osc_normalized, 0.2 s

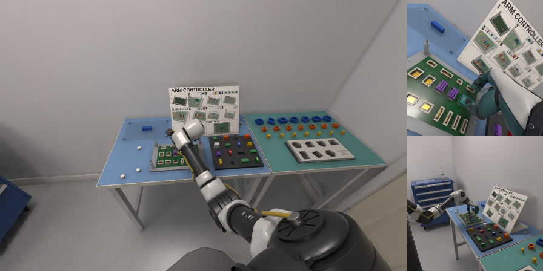R 592 -353 82, 1 1 -100, 87 -50 0, 37, tips 15 21 124, 24 73 126, 7 73 125, -10 40 66, -21 39 59. Base. Head -36 40. Camera 87 -54 687, 58 -45 -68, -59 -81 3

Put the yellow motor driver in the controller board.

[-0.090, -0.162, -0.003, -0.010, 0.008, -0.014, 0.23, 0.000, 0.000, 0.000, 0.000, 0.000, 0.000, 0.000, 0.000, 0.000, 0.000, 0.000, 0.000, 0.000, 0.000, 0.000, 0.000, 0.000, 0.000, 0.000, 0.000]
